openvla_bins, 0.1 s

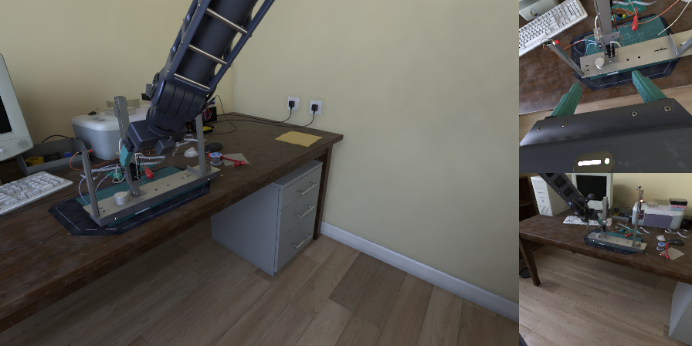R -272 -44 639, -57 44 70, 63 -31 71, 92. Camera 442, 2 -91 -42

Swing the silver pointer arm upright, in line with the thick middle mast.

128 128 128 128 128 127 255
